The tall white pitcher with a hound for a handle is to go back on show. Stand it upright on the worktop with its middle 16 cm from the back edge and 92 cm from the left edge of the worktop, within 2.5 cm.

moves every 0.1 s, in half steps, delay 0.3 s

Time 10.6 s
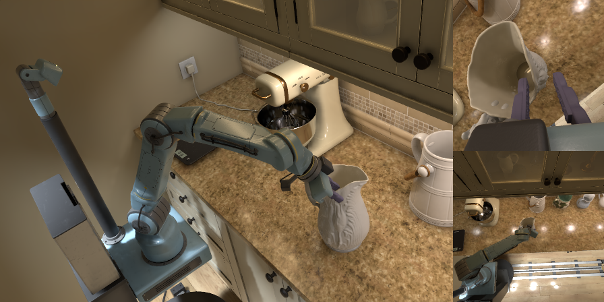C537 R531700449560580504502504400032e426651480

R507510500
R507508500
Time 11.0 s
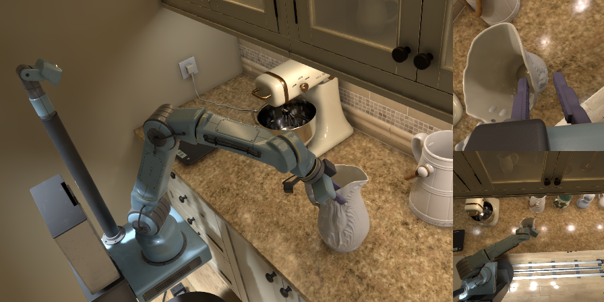C537 R532702449560580504502504400032e428652480

R507510500
R507508500
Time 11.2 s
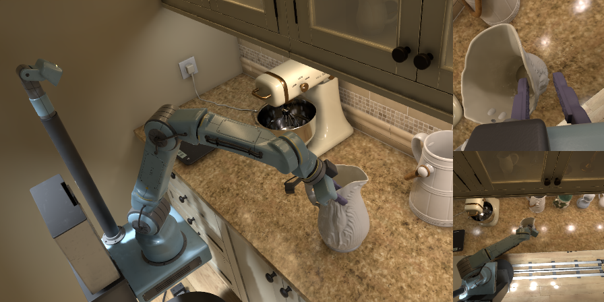C537 R533703449560580504502504400032e428652480

R507508500
R504508500
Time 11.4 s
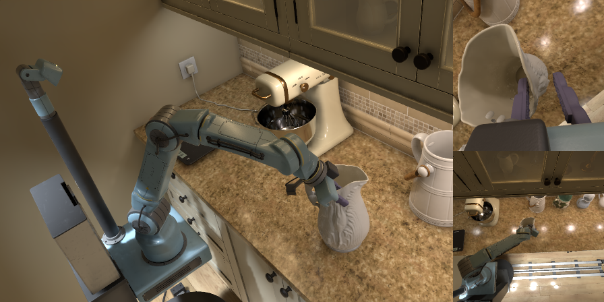C537 R534704448560580504502504400032e429653480

R506510502
R507510500
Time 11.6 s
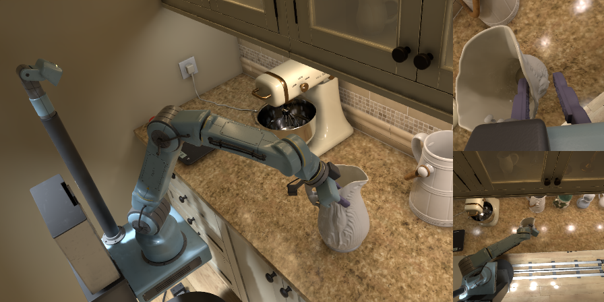C537 R535705448560580504502504400032e430653479

R507510500
R506510499
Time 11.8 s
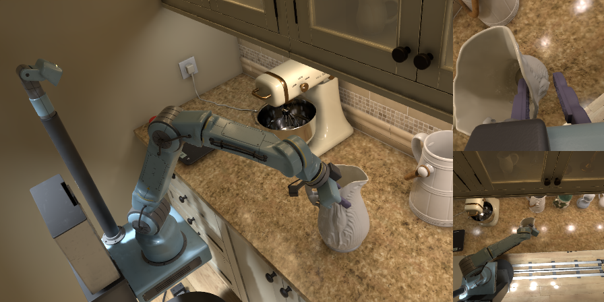C537 R535706448560580504502504400032e430654479

R506510499
R506508499
